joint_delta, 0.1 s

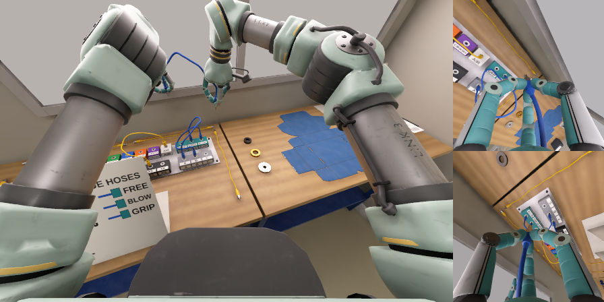R joints 110 1 -94 53 -108 103 67, 628 39 303, 19 13 -97, -68 73 -4, 7, tips 0 -12 144, 9 5 144, -10 6 144. L joints 116 -14 122 50 46 81 -44, 733 254 301, 41 -5 -91, 90 19 40, 7, tips 0 13 144, 10 -6 143, -9 -6 143. Torso joints 391. Base. Head 0 46. Camera 109 1 577, 69 0 -72, 0 -100 0

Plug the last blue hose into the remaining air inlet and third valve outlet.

R500502500504500499503520t499527482i468482471m531482471 L498496502511507491496517t500474483i470517474m530518473 B500500500
